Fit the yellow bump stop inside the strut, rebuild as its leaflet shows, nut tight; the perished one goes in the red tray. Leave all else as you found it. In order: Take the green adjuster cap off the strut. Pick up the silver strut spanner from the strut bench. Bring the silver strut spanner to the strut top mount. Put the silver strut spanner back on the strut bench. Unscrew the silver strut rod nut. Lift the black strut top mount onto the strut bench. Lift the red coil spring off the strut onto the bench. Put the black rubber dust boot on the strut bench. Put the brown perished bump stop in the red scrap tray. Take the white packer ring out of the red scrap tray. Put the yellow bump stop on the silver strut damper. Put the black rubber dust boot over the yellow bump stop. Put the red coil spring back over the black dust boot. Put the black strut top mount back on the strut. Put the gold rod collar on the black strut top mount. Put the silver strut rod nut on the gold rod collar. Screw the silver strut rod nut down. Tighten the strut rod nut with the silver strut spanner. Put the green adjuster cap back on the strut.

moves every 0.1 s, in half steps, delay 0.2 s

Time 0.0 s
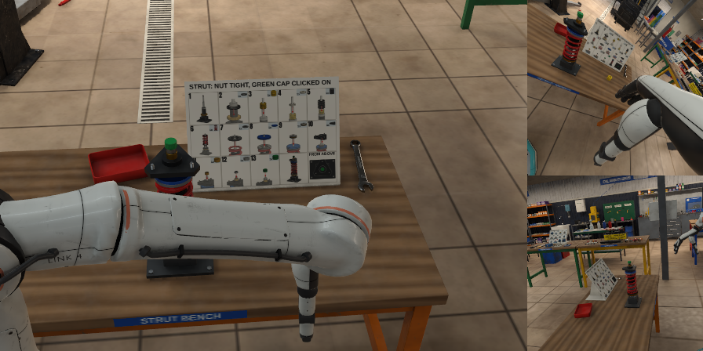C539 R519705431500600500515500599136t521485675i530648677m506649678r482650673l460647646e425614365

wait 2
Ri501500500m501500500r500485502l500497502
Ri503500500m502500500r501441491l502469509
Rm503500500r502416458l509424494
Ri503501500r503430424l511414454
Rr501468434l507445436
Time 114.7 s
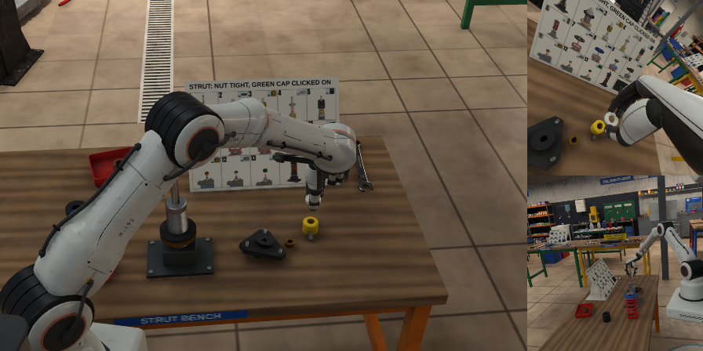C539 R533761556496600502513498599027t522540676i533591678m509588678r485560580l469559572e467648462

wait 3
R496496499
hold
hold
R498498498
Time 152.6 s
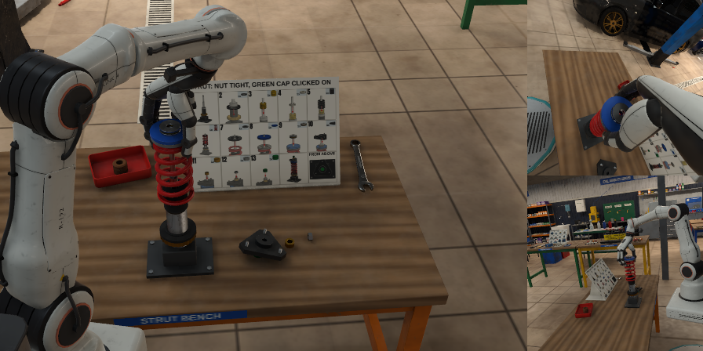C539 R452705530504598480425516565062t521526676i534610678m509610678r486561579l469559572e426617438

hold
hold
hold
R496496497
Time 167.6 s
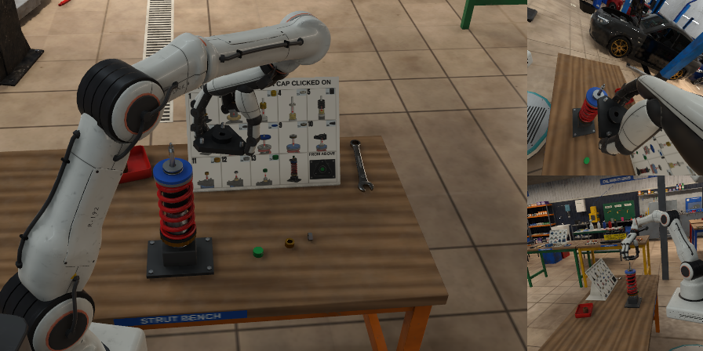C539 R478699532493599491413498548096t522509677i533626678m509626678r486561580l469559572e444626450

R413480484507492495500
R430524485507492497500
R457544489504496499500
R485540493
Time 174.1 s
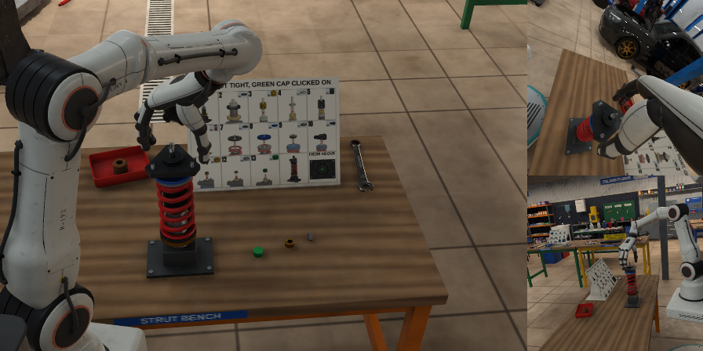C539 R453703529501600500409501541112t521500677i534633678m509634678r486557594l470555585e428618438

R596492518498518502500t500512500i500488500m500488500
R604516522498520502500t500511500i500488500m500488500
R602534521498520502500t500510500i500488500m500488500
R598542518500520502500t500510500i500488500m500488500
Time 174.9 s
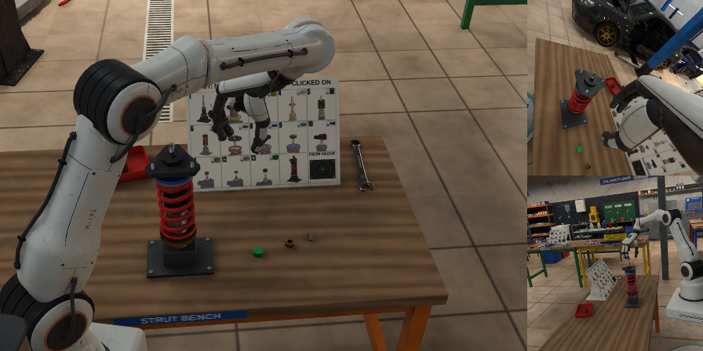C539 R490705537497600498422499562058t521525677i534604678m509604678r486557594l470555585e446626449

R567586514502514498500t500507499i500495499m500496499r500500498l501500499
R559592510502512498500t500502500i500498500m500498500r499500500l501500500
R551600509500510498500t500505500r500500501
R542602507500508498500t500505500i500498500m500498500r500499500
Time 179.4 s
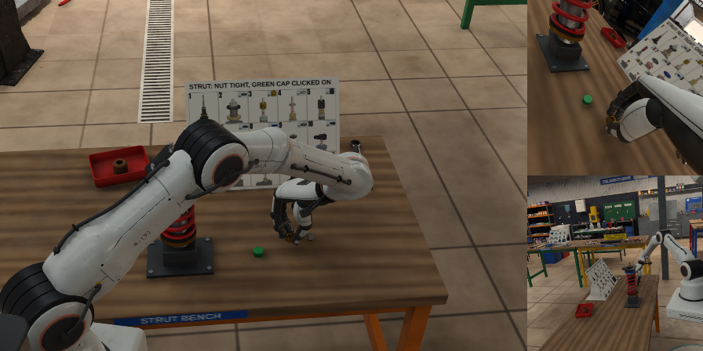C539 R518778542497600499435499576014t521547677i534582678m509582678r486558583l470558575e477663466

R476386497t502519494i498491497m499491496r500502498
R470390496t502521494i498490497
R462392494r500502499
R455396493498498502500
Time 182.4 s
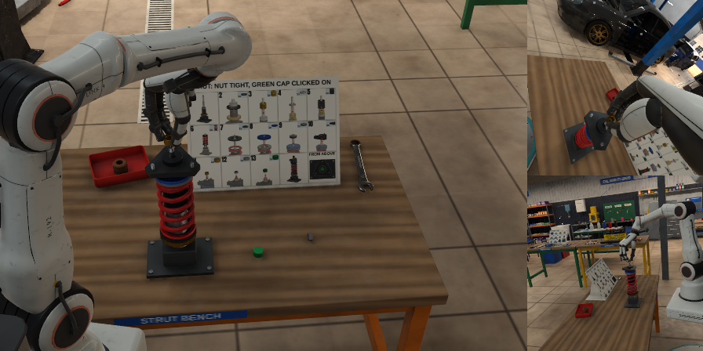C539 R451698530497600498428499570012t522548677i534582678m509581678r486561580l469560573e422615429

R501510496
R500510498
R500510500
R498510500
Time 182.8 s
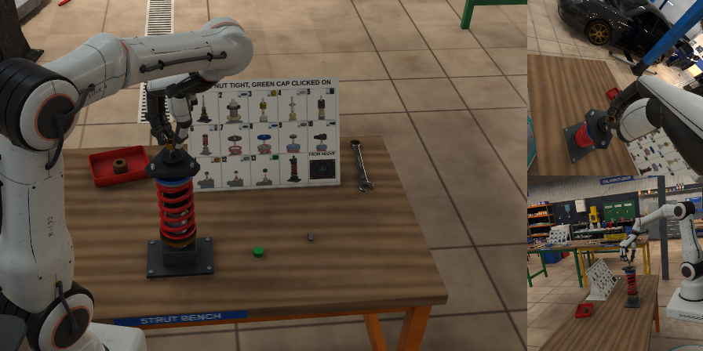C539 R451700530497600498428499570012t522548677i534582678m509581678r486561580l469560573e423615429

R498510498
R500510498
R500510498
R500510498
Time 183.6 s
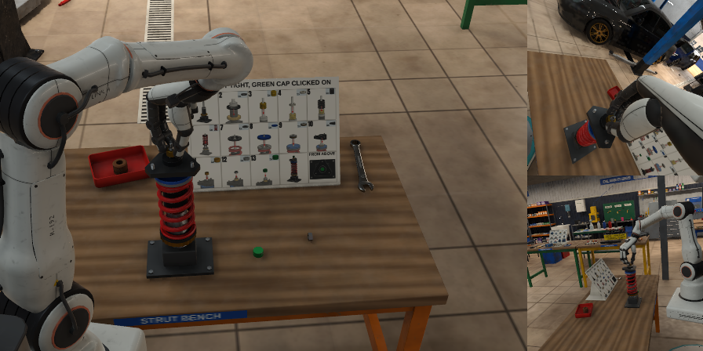C539 R451706530497600498428499570012t522548677i534582678m509581678r486561580l469560573e423616430

hold
R500504498
R500500498
hold
hold
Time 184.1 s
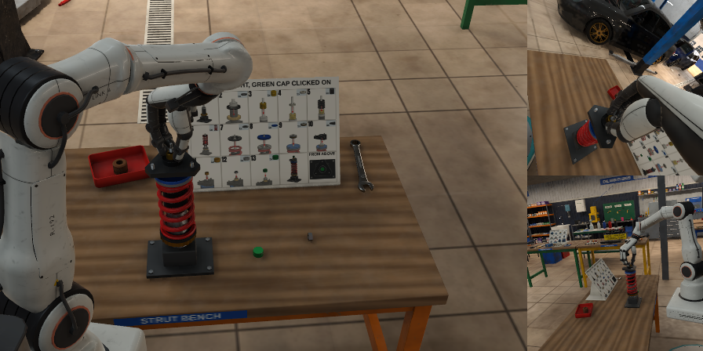C539 R451707530497600498428499570013t522547677i533582678m509580677r486561580l469560573e423616431

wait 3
Rt501510497i499494498m500496498
Rt500499500i500499500m500499500
Ri500501500m500501500
Rt500499500i500502500m500502500
Rt500499500i500502500m500503500
Rt500498500i500502500m500503500
Rt500493500i499509500m500512500r500497504l501497503
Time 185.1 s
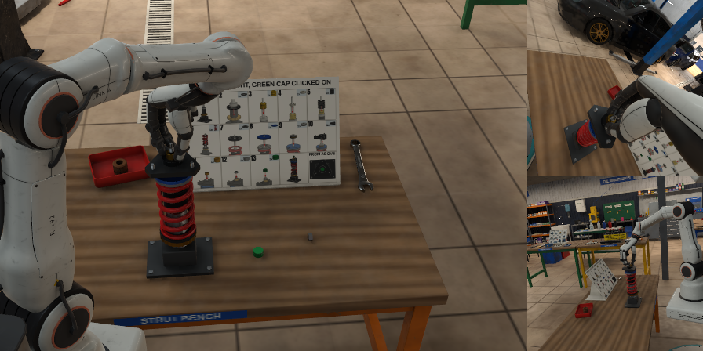C539 R451707530497600498428499570016t522545677i534584678m509582677r486561580l469560573e423616431

Rt500492500i500511500m500517500r500496505l500498504
Ri500508500m500517500r500497509l501497508
Rm500505500r500500506
Rm500498501r500500504l500500504
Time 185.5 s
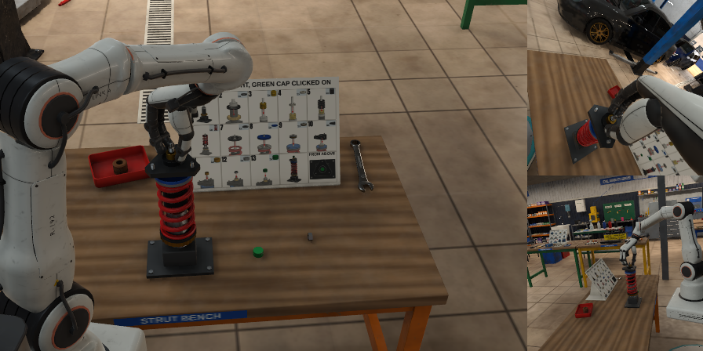C539 R451707530497600498428499570032t522539677i533593678m509593677r486558583l469557575e423616431

Rr500500503l500500502
Rr500500503l500500503
Rm500499500r500500503
Rr500500503l501500502
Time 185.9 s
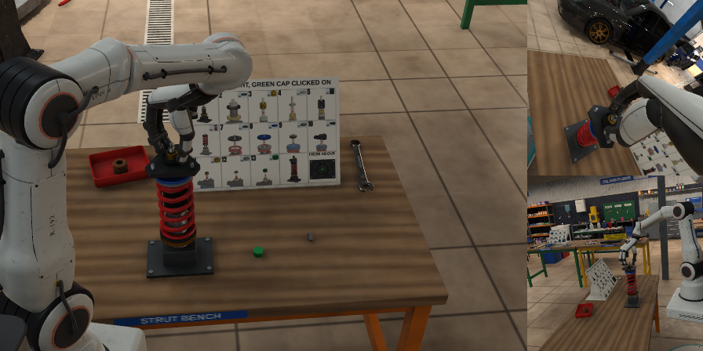C539 R451707530497600498428499570039t522537677i534596678m509598678r486558589l469556581e423616431

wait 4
R500500500
hold
hold
hold
R500488498
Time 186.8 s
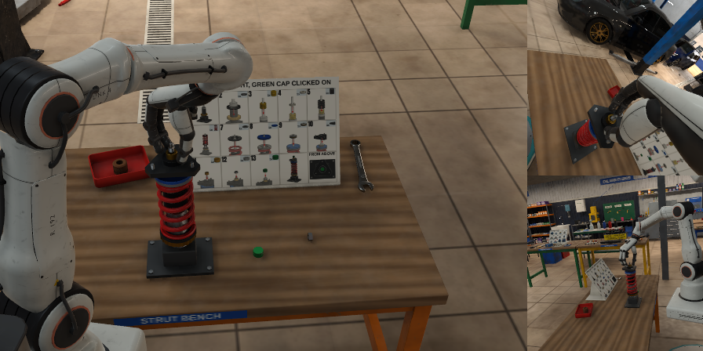C539 R451708530497600498428499570038t522536677i534596678m509597678r486557594l470556584e424616431

R500474498
R500460498
R500456498
R500458498
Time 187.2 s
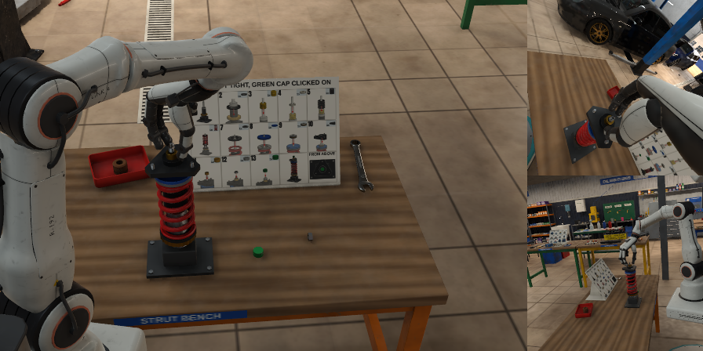C539 R452705530497600498428499570038t522536677i534596678m509597678r486557594l470556584e423616430

R498470498
R500482498
hold
hold
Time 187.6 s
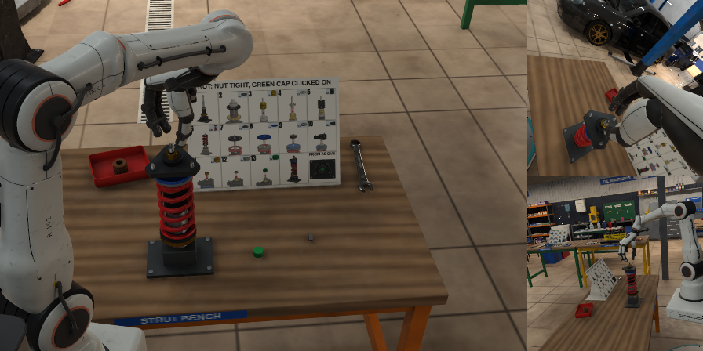C539 R451696530497600499428499570038t522536677i534596678m509597678r486557594l470556584e422615429

hold
Ri500501500
Rt499495501i499508502m500494497
Rt499479503i496525504m498476480
Rt500463501i493538501m499465453
Rt501458498i494541497m501474438
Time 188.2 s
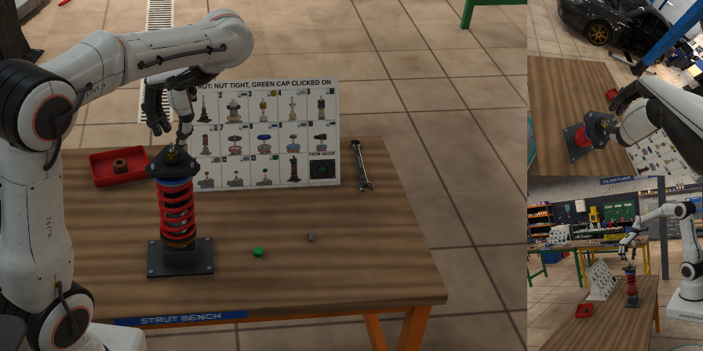C539 R452696530497600498428499570039t521536677i534598678m509595677r486557594l470556584e422615429

Rt501468495i492528494m502491453
hold
Rm500501492
hold
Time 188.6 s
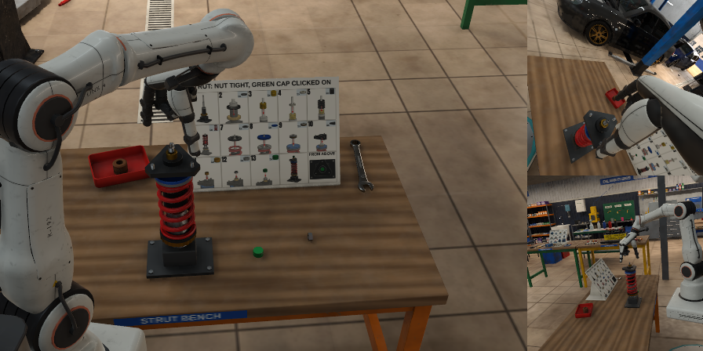C539 R452696530497600498428499570091t522490677i526645678m509561613r486557594l470556584e422615429

hold
hold
hold
hold
hold
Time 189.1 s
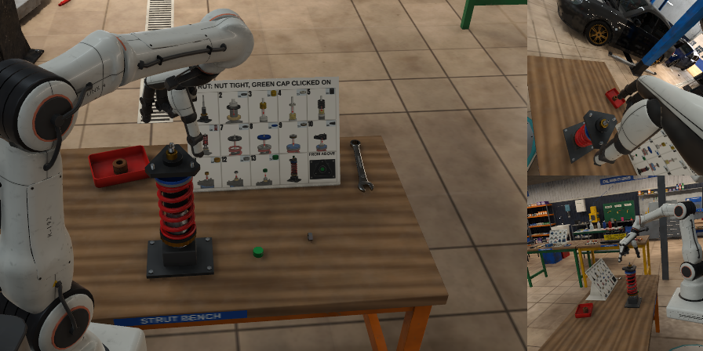C539 R452696530497600498428499570099t522484675i522649676m509562605r486557594l470556584e422615429

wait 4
R515508505500504500500t500511502i500487502
R534516511500508500500t500517502i500482502
R558526516500514500500t499517501i499482501
R576530520500518498500t499512500i499486500
R587536522500520498500t500511500i500486501
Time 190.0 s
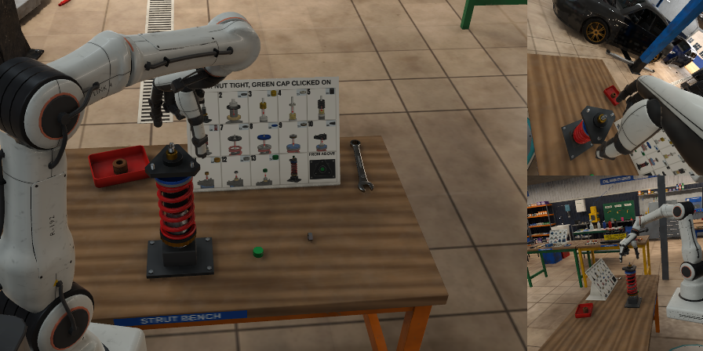C539 R457699532497600498431499573079t522498677i522634678m509562605r486557594l470556584e424616431

R593540525501520496500t500513500i500486500
R594542528501522496500t500513500i500487495
R596542530501522496500t500510499i500489488
R594542528501522496500t501508494i502488479
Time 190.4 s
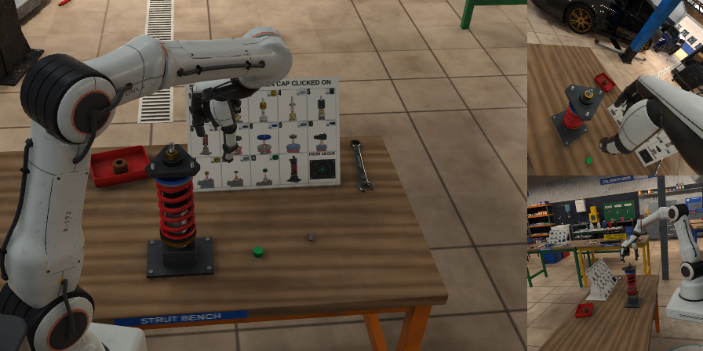C539 R476707537497600498443500582054t521513677i521615678m509562605r486557594l470556584e432619438

R597542526501522494500t500509487i502490484
R595542526501520494500t501508484i502490491
R592546527501520494500t499503491i501491498
R589554525501520494500t501506490i500495500
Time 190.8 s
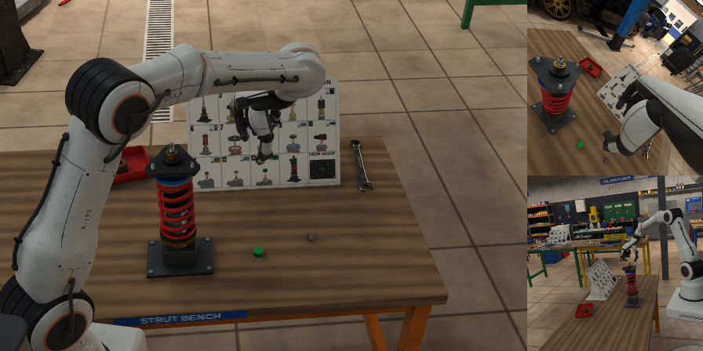C539 R494715542497600497455501589035t522524671i523601658m509562605r486557594l470556584e444625447

R583558521501520496500t502510493i501496500
R579566521501518496500t502511494i500498500
R571574521503516495500t501508499
R563582519503516495500t500499499i500496499m500500499r500500499
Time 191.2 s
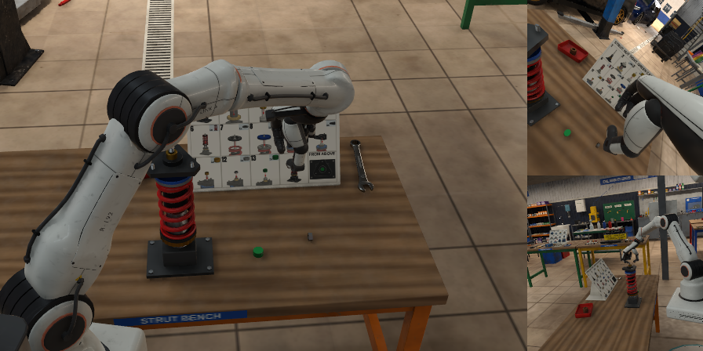C539 R516729548498600496470503595020t523535655i524593656m509562605r486557594l470556584e456634454

R559588518501514494500t500499500i500499500m500500501r500499500
R550592515501512494500i500499500m500500501
R540598512503510496500t501505499i501496498m500500498r500500498l500500498
R531600510503508496500t501503500i500501500m500501500r500501500l500499500
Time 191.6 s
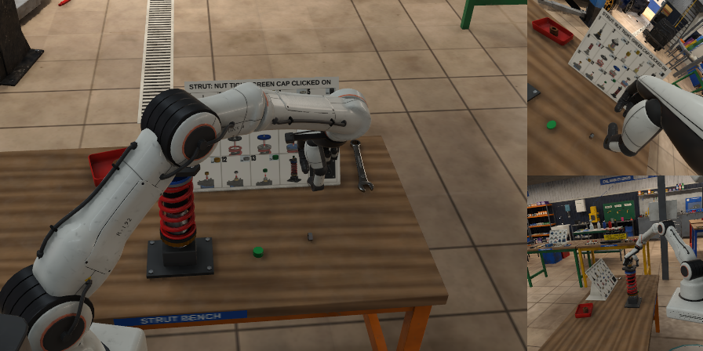C539 R530747553499600495481504598016t524538654i525591656m509561605r486557594l470556584e466646461

R525604507503506496500
R515604505i499502501m500500502l500500501
R508602500503502496500r500500501
R502586500
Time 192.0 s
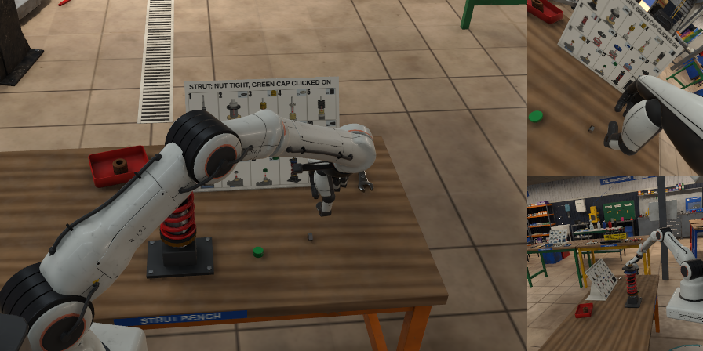C539 R537770555499600495486504599014t525541654i525592656m509562605r486557593l470555584e474659466

R496568501
R496550501
R498534500
R498516500
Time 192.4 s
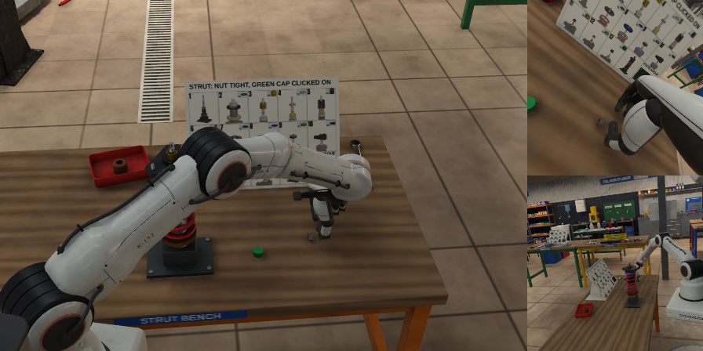C539 R537788555499600496487504599013t525542654i524591656m509562605r486557594l469556584e478669469

hold
hold
hold
hold
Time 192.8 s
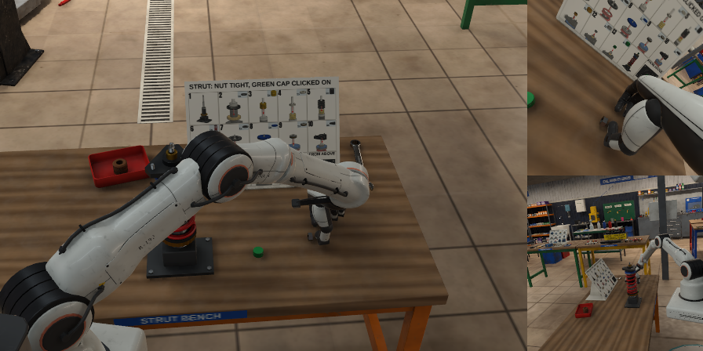C539 R537791555500600496487504599013t525542654i524591656m509562605r486557594l469556584e479671470

hold
R498496500
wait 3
R492496498
R486494497
R484494497
R486494497
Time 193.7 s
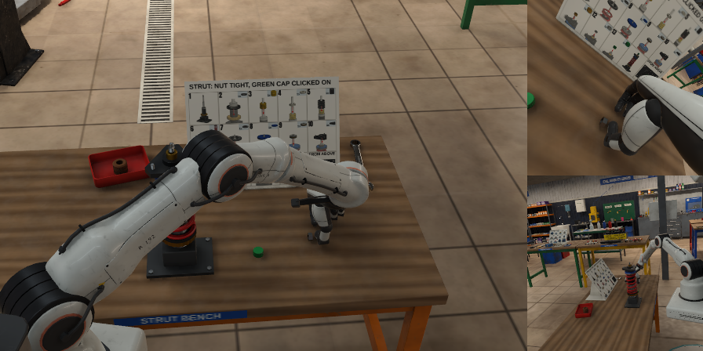C539 R537791555500600497487503599013t525542654i524591656m509562605r486557594l469556584e479671470

R486492497
R487490495
R487488495
R487482495
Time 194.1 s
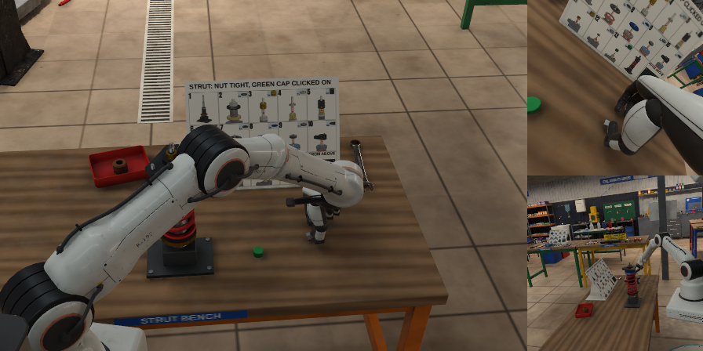C539 R534790555500600497487503599013t525542654i524591656m509562605r486557594l469556584e477668469

R489474496500494500500
R489472492500486500500
R492480488500476500500
R493486486500466500500
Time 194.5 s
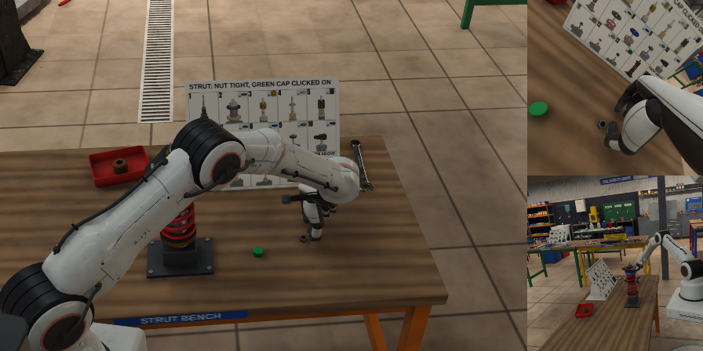C539 R531787554500600497485503599013t525542654i524591656m509562605r486557594l469556584e475664469

R493490484498464500500
R495490485498464502500
R493490484500464502500
R493494486500466502500
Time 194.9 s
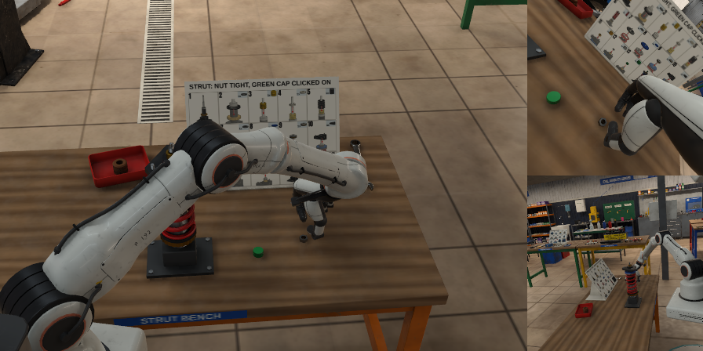C539 R530784552502600497464504593013t525542654i524591656m509562605r486557594l469556584e477665468

R494494489498474502500
R496498491498482502500
hold
hold
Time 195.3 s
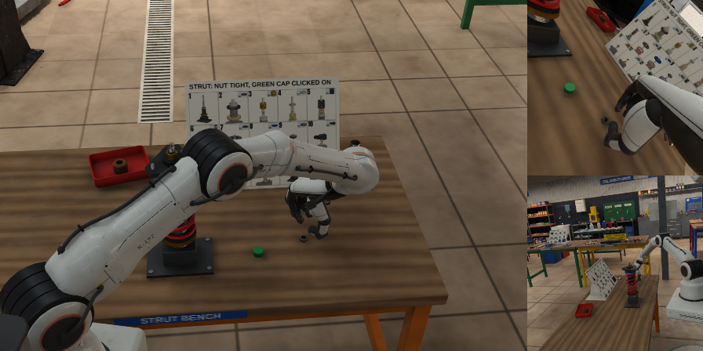C539 R529782549503600497442504582013t525542654i524591656m509562605r486557594l469556584e479670469

R498496498
hold
R498498500i500501500
R496508499500496500500
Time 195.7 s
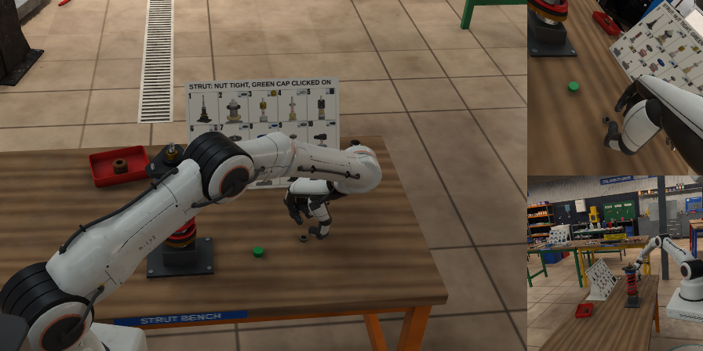C539 R529782548502600497439504579013t525542654i524591656m509562605r486557594l469556584e479671469

R495520497500492500500
R493532494500492500500
R493538496500494500500
R496530497
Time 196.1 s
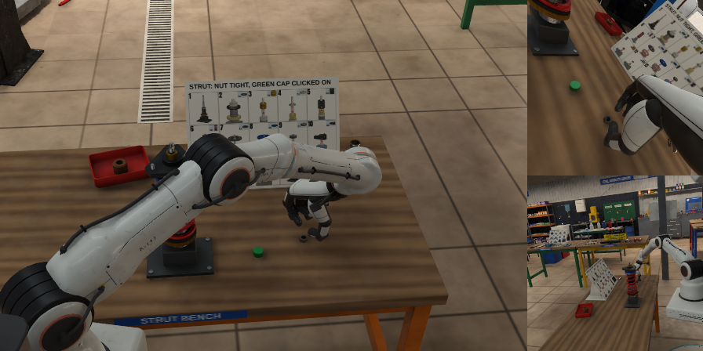C539 R529784548502600497437504578014t525542654i525592656m509562605r486557594l469556584e480673469

R498522498
hold
hold
R498500498
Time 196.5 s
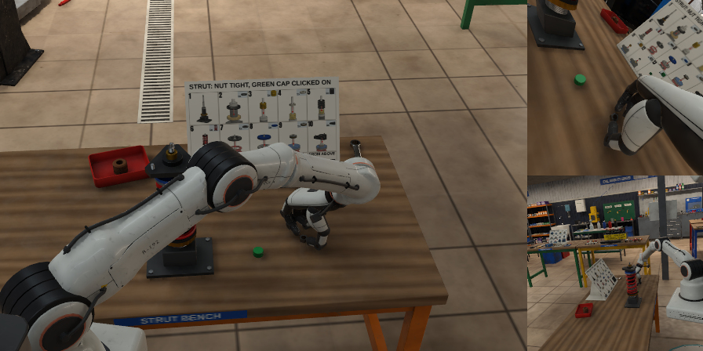C539 R528791548502600497435504576014t525542654i525592656m509562605r486557594l469556584e481678471

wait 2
Ri500500501
Rt500503500i500498501
Rt500505501i500496501
Ri500495500
Rt500503500i501495500
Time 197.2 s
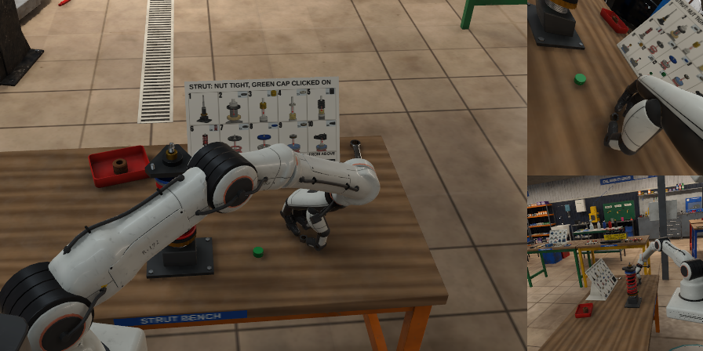C539 R528792548502600497435504576012t525543654i525591656m509561605r486557594l469556584e481678470

Rt500502499i501495500
Rt500502500
Rt500502500i500499501
Rt500500499i500499500m500500499r500500499
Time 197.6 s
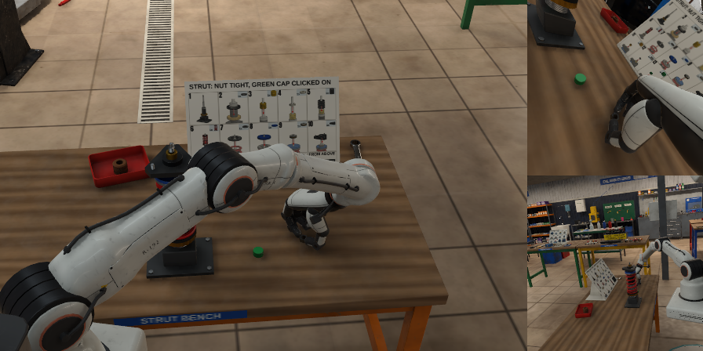C539 R528792548502600497435504576005t525547654i526585656m509561605r486557594l469556584e481678470

Rt500501498i500498499m500500496r500500496l501501496
Rm500499495
Rt500503499i500496499m500500495r500500496
Rm500500495r500500496l501501497
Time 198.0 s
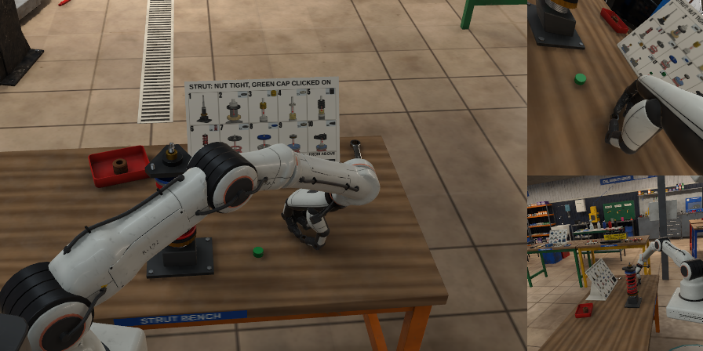C539 R528792548502600497435504576004t525547654i526584656m509561603r486557592l470556582e481678470

Ri500497500m500500495r500500496l500501497
Rt500504499m500500496r500500496l500501497
R498500500m500500496r499501496l500501497
Rm500501497r499501496l500501497
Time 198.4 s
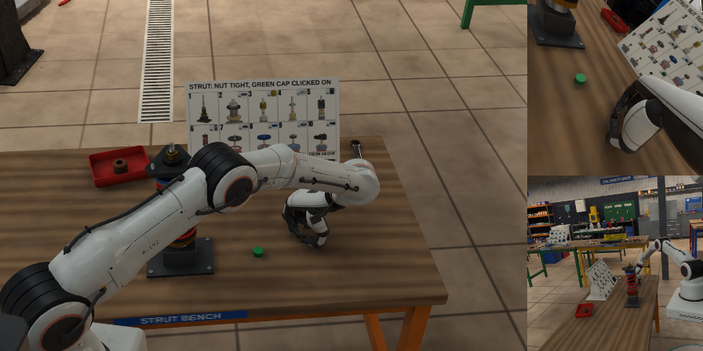C539 R528792548502600497435504576004t524547654i526583656m509561596r486557587l470557578e481678470

hold
R498496500t501504499m500502498r500502498l500500498
R498492500
R498486500
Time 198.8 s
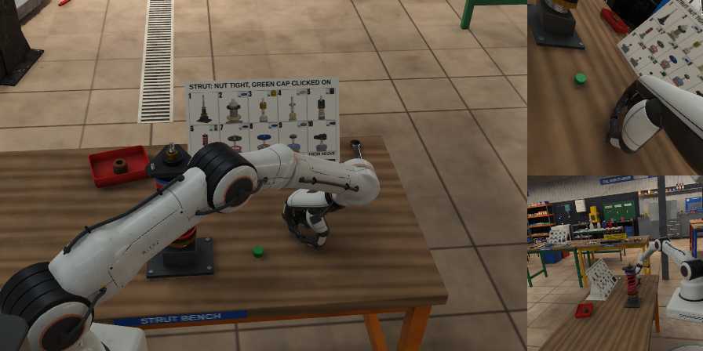C539 R528792548502600497435504576004t524547654i526583656m509562593r486558583l469559575e481678471

R498482498
R500478498
R500470498
R498458498i501496498
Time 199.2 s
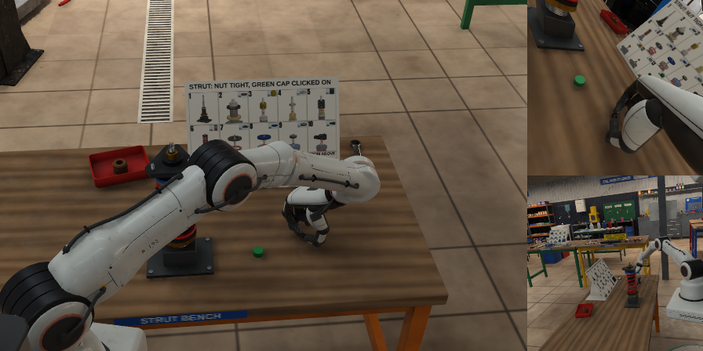C539 R528789548502600497435504576004t525548654i525583657m509564591r486560582l469558574e481677470

R496436497
R493412494500498500500
R487396493t500504499
R481392494
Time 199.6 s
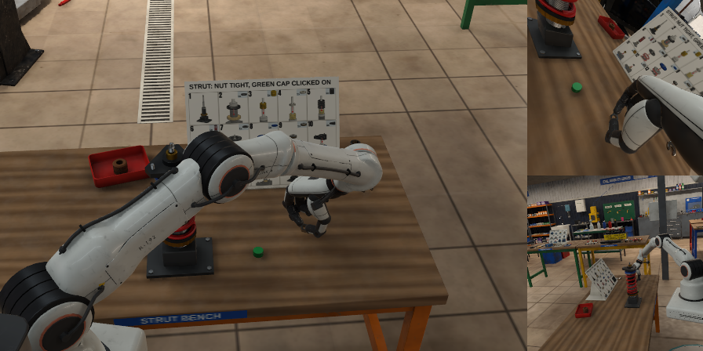C539 R528779547503600497435504576004t525548654i526583656m509564591r486560582l469558574e479671469

R475394495498498502500
R469392493498496502500
R465396493
R461398492500496502500
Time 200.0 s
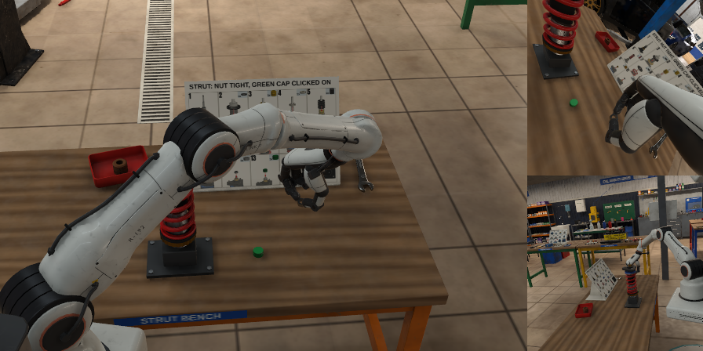C539 R524756546503600498434504575003t525548655i526583656m509564591r486560582l469558574e473657465

R453402490500496502500
R448410487498494502500
R439412487498494502500
R435416487498494502500
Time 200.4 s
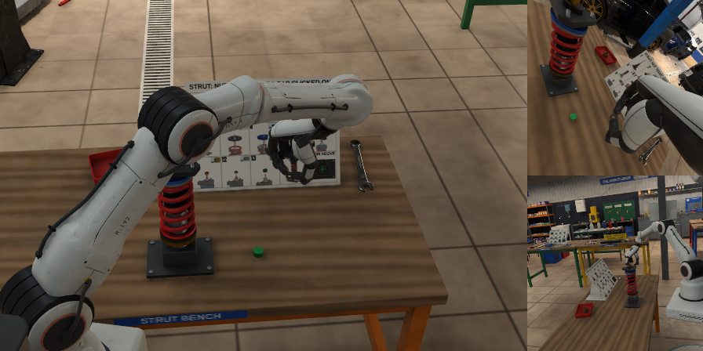C539 R515735544503600498432504573003t525548655i526583656m509564591r486560582l469558574e465644461

R430418483498492502500
R424420482498492502500
R418426481498492502500
R414432480500492502500
